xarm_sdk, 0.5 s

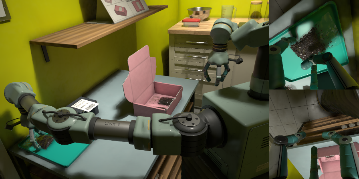R 384 -139 943, 0 1 -100, 1 100 1, 47, tips 0 -32 146, 27 16 146, -27 16 146. L 463 676 827, 7 -8 -99, 71 70 0, 76, tips 0 -22 108, 50 -29 147, -50 -29 147. Base. Camera -357 476 1413, 85 -24 -48, -32 -94 -8
right.set_servo_cartesian([384.4, -138.7, 943.4, 179.7, 0.0, 179.6])
right.set_gripper_position(280)
right.move_thumb(0.0, -31.7, 146.2)
right.move_index(26.7, 15.6, 146.1)
right.move_middle(-27.5, 15.8, 146.4)
left.set_servo_cartesian([463.5, 676.1, 826.5, -179.9, 6.2, 134.4])
left.set_gripper_position(455)
left.move_thumb(0.0, -22.3, 108.2)
left.move_index(50.0, -29.3, 146.9)
left.move_middle(-50.0, -29.2, 146.7)
base.move(0.0, 0.0, 0.0)

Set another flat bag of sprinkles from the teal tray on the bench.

right.set_servo_cartesian([384.4, -138.6, 943.4, 179.7, 0.0, 179.6])
right.set_gripper_position(279)
right.move_thumb(0.0, -32.2, 145.8)
right.move_index(26.7, 15.6, 145.9)
right.move_middle(-27.6, 15.7, 146.3)
left.set_servo_cartesian([459.1, 679.7, 824.8, -179.9, 6.3, 134.9])
left.set_gripper_position(456)
left.move_thumb(0.0, -22.4, 106.4)
left.move_index(50.0, -29.4, 147.0)
left.move_middle(-50.0, -29.5, 146.3)
base.move(0.0, 0.1, 0.0)
